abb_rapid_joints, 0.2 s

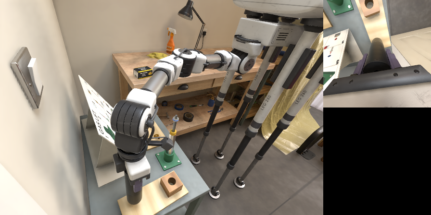R joints -5 94 -95 50 -83 89 -133, 827 345 170, 0 0 -100, -15 99 0, 50. Torso joints 632. Camera 860 576 593, -30 -75 -59, -95 31 9
MoveAbsJ [-5.4,94.4,-95.2,50.2,-83.2,89.0,-133.1], vmax, fine, tool0;
g_MoveTo 49.8;
Set_torso [631.9];

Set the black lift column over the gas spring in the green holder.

MoveAbsJ [-5.2,98.5,-93.2,50.1,-81.3,93.1,-133.1], vmax, fine, tool0;
g_MoveTo 39.8;
